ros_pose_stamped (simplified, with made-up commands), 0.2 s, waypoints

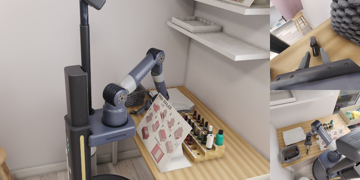R 351 228 28, -62 41 -67, 55 84 0, 36. Base. Camera -482 -1271 1034, 42 80 -44, 89 -45 4
pose: {position: {x: 0.3510, y: 0.2278, z: 0.0282}, orientation: {x: -0.262, y: -0.875, z: -0.117, w: 0.390}}
gripper: {position: 0.0361}
base: {forward: 0.0000, left: 0.0000, turn_left: 0.000}

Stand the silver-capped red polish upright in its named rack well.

pose: {position: {x: 0.3507, y: 0.2282, z: 0.0278}, orientation: {x: -0.255, y: -0.852, z: -0.131, w: 0.438}}
base: {forward: 0.0001, left: 0.0000, turn_left: 0.000}
